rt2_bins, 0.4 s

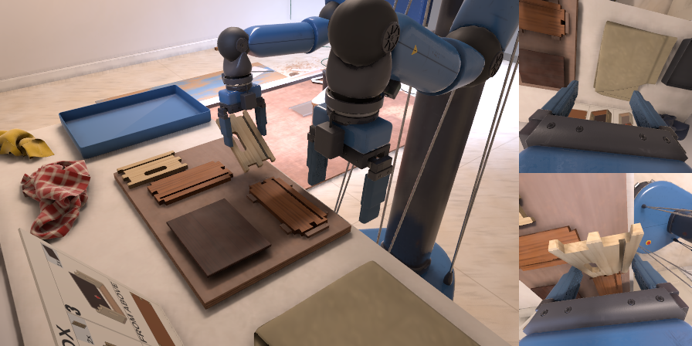R 447 -176 112, 0 17 -99, -100 1 0, 89. L 575 277 267, 0 0 -100, 0 100 0, 94. Base. Camera 932 595 617, -47 -68 -56, -82 57 -1

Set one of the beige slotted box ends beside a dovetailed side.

0 130 148 138 82 128 127 40 128 128 128 128 128 128 0 128 128 128
